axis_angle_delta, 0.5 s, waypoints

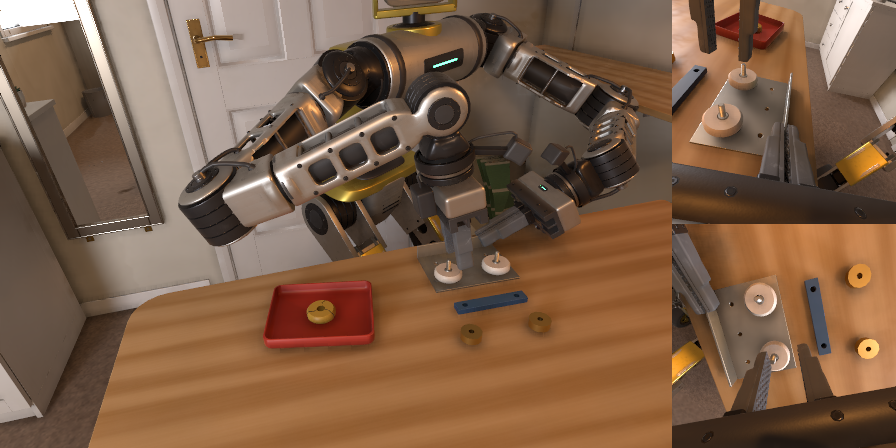R 339 -275 840, 9 15 -98, 83 -55 0, 30. L 316 -165 802, -50 -74 -45, -83 56 0, 3. Base. Camera 612 -709 1189, -67 55 -51, 67 73 -9

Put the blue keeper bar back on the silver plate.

right position: 4.4 -0.3 -1.0; rotation: -0.83 0.57 0.00 8.3
left position: 0.0 0.0 0.0; rotation: -0.33 -0.91 -0.24 0.1; gripper: 0.0
base: 0.0 0.0 0.0
